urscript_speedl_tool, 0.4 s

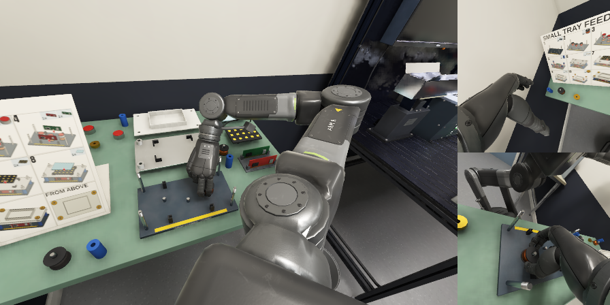R -13 449 343, -1 100 -1, -16 -1 -99, 33, tips 15 22 124, 24 70 126, 6 70 126, -10 42 56, -22 42 51. L -463 173 -26, 0 100 0, 92 0 -39, 96, tips 15 12 123, 21 -106 124, 4 -106 125, -13 -107 122, -28 -104 102. Base. Head -67 40. Camera 487, 7 67 74, 99 -11 0

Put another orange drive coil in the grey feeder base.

speedl(in_tool([0.000, -0.012, -0.142, 0.00, 0.00, 0.00]), a=5) # right
rq_move(129) # right
set_thumb([0.000, -0.016, 0.000]) # right
set_index([0.000, 0.018, 0.000]) # right
set_middle([0.000, 0.018, 0.000]) # right
set_ring([0.001, -0.004, 0.015]) # right
set_little([0.000, -0.004, 0.013]) # right
speedl(in_tool([0.000, 0.000, 0.000, 0.00, 0.00, 0.00]), a=5) # left
rq_move(0) # left
set_thumb([0.000, 0.000, 0.000]) # left
set_index([0.000, 0.000, 0.000]) # left
set_middle([0.000, 0.000, 0.000]) # left
set_ring([0.000, 0.000, 0.000]) # left
set_little([0.000, 0.000, 0.000]) # left
set_base([0.000, 0.000, 0.000])
set_head([0.00, 0.00])
